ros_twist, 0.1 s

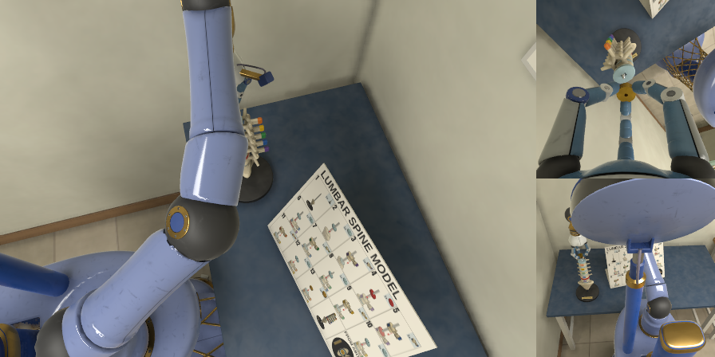R 403 380 378, 0 0 -100, -91 -42 0, 23, tips 0 -19 146, 17 9 146, -17 10 146. Base. Camera 389 -92 1001, 8 41 -91, 97 -25 -3

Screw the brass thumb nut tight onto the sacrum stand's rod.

twist: {linear: {x: 0.000, y: 0.000, z: 0.000}, angular: {x: 0.00, y: 0.00, z: 0.00}}
gripper: {position: 0.008}
thumb: {thumb_x: 0.000, thumb_y: 0.000, thumb_z: 0.000}
index: {index_x: 0.000, index_y: 0.000, index_z: 0.000}
middle: {middle_x: 0.000, middle_y: 0.000, middle_z: 0.000}
cmd_vel: {linear: {x: 0.000, y: 0.000}, angular: {z: 0.00}}
